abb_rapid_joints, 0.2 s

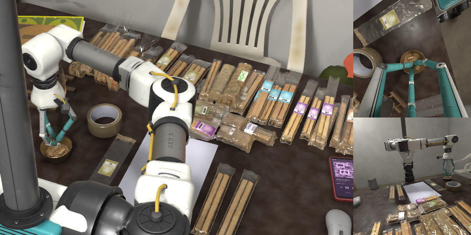R joints 90 -11 -87 65 -99 90 133, 484 258 802, 0 0 -100, -54 84 0, 7, tips 0 -5 197, 11 4 199, -13 5 199. Torso joints 255. Camera -402 -393 1899, 68 24 -69, 34 -94 2
MoveAbsJ [89.6,-11.1,-87.3,64.8,-98.7,90.3,133.2], vmax, fine, tool0;
g_MoveTo 7.5;
Set_thumb [0.0,-4.8,196.8];
Set_index [11.1,4.3,198.6];
Set_middle [-12.9,4.7,198.8];
Set_torso [255.2];

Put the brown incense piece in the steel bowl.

MoveAbsJ [88.6,-11.1,-88.0,64.4,-99.3,89.4,132.8], vmax, fine, tool0;
g_MoveTo 0.0;
Set_thumb [0.0,-0.8,194.8];
Set_index [-3.9,-1.7,192.7];
Set_middle [3.1,-2.3,192.8];
